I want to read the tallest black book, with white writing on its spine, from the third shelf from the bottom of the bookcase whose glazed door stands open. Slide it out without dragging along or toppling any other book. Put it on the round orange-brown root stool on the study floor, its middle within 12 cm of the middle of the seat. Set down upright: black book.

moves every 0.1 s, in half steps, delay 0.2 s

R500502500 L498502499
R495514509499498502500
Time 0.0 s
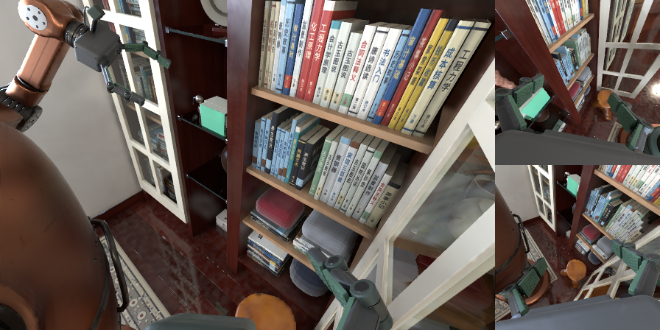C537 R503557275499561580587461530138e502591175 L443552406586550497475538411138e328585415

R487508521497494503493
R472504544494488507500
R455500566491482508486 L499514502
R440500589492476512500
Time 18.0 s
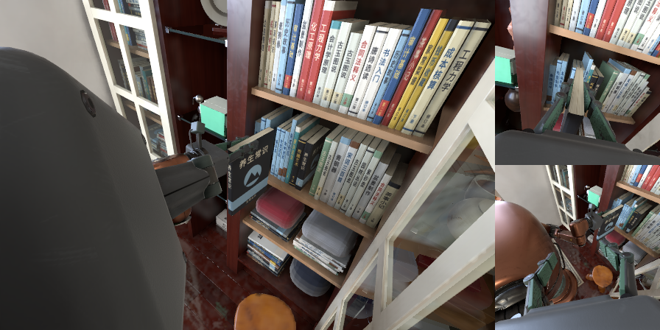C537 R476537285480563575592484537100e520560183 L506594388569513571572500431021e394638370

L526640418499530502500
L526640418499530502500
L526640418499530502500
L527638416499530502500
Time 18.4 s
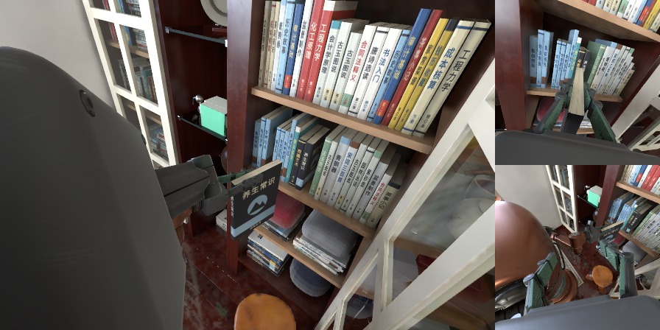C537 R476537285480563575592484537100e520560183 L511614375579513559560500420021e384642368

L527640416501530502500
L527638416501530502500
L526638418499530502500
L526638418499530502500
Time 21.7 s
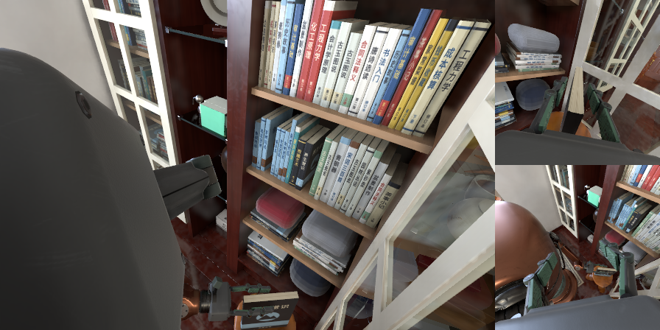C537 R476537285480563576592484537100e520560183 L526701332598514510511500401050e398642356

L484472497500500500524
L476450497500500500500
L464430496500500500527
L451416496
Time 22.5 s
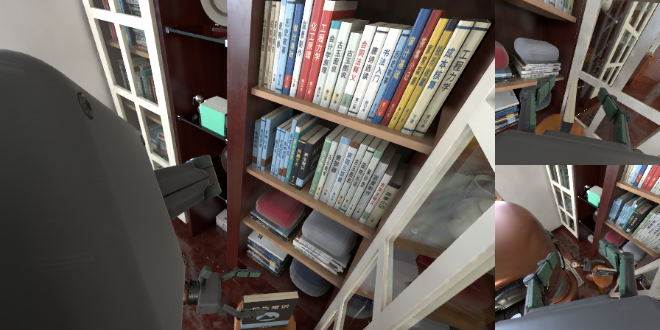C537 R476537285480562576592484537100e520560183 L516681331598515510510500401106e378646364

L470472497
hold
hold
hold
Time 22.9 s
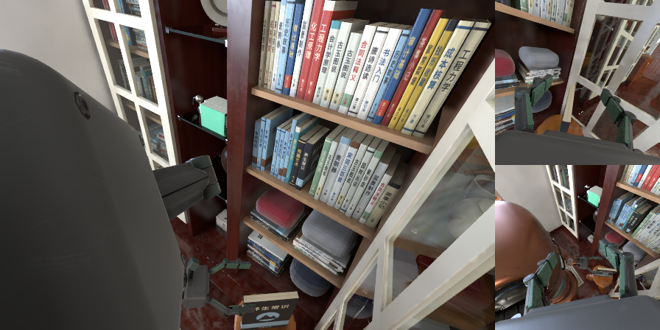C537 R476537285480563576592484537100e520560183 L510673331598515510510500401111e370647366

hold
hold
hold
hold
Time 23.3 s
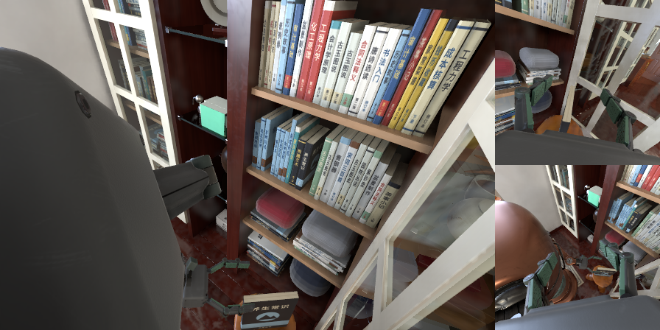C537 R476537285480563576592484537100e520560183 L510673331598515511511500401111e370647366

hold
hold
hold
hold
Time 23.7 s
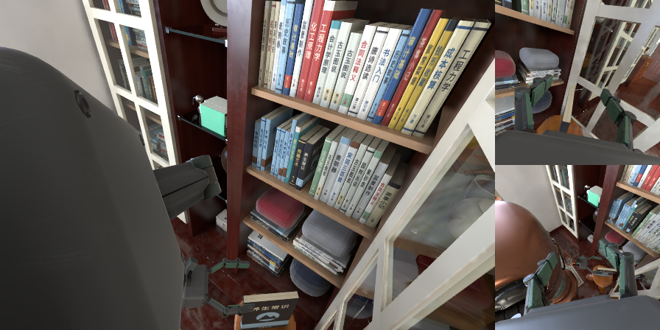C537 R476537285480563575592484537100e520560183 L510673331598515510511500401111e370647366

hold
hold
hold
hold
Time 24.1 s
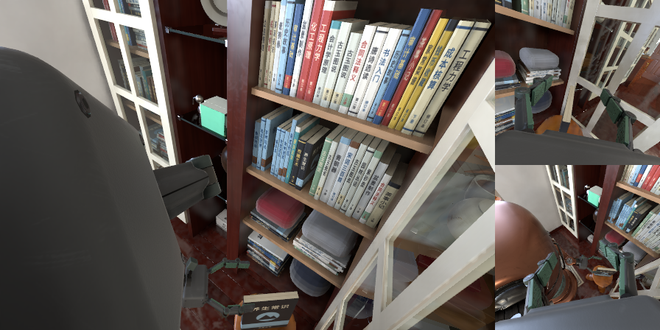C537 R476537285480563575592484537100e520560183 L510673331598515510511500401111e370647366

done
